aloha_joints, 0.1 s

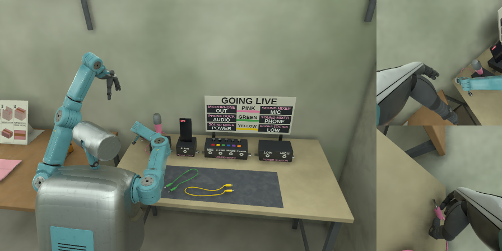R joints 113 1 -95 51 55 -54 10, 793 -11 -1, 39 -38 -84, 72 69 2, 14, tips 17 26 106, 17 68 108, 6 44 74. L joints 164 -10 -59 23 70 -115 33, 542 29 446, 0 0 -100, -100 0 0, 96, tips 15 12 123, 21 -106 124, 4 -106 125. Torso joints 85. Base. Camera -618 -588 967, 84 17 -51, 17 -98 -6
[2.858, -0.180, -1.035, 0.404, 1.218, -2.000, 0.578, 1.00, 0.015, 0.012, 0.123, 0.021, -0.106, 0.124, 0.004, -0.106, 0.125, 1.967, 0.009, -1.655, 0.896, 0.961, -0.938, 0.170, 0.15, 0.017, 0.026, 0.106, 0.017, 0.068, 0.108, 0.006, 0.044, 0.074, 0.085, 0.000, 0.000, 0.000]

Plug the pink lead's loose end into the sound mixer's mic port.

[2.858, -0.180, -1.036, 0.404, 1.218, -2.000, 0.578, 1.00, 0.015, 0.012, 0.123, 0.021, -0.106, 0.124, 0.004, -0.106, 0.125, 1.967, 0.009, -1.655, 0.896, 0.961, -0.938, 0.169, 0.07, 0.018, 0.031, 0.106, 0.018, 0.063, 0.108, 0.006, 0.043, 0.074, 0.085, 0.000, 0.000, 0.000]
